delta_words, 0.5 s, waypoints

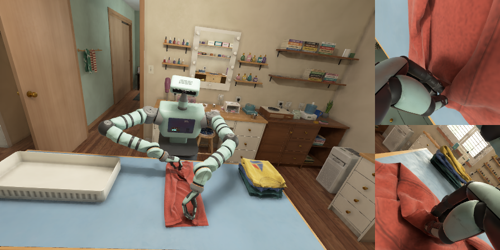R 16 675 839, 34 94 3, 94 -34 2, 0, tips 14 35 103, 18 47 106, 4 45 104. L 103 686 528, 37 76 -54, 93 -34 16, 0, tips 12 -39 102, 17 -48 105, 3 -43 103. Base. Camera 1514, 5 41 91, 99 -11 0

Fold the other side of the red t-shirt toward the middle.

R left 12 up 1 near 2 open 18t499488501i500508499m500509501 L left 11 up 1 near 1 open 17t501515502i500494500m500488502 B500500500
